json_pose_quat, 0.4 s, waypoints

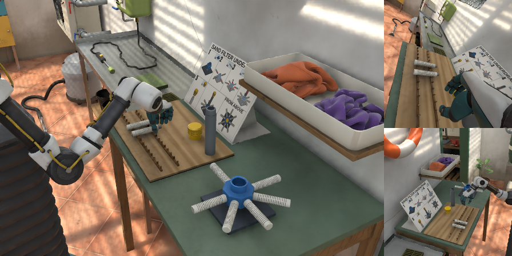R 515 -228 135, 11 8 -99, 77 63 14, 37, tips 15 21 124, 21 72 126, 4 73 125, -12 73 122, -28 75 109. Base. Camera -153 -1169 832, 56 64 -53, 75 -67 -1
{"arm": {"position": [0.515, -0.228, 0.135], "rotation": [0.035, 0.428, 0.901, 0.060], "gripper": 0.037, "thumb": [0.015, 0.021, 0.124], "index": [0.021, 0.072, 0.126], "middle": [0.004, 0.073, 0.125], "ring": [-0.012, 0.073, 0.122], "little": [-0.028, 0.075, 0.109]}, "base": [0.000, 0.000, 0.000]}

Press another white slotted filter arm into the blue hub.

{"arm": {"position": [0.535, -0.110, 0.099], "rotation": [0.012, 0.187, 0.980, 0.068], "index": [0.021, 0.073, 0.125]}}
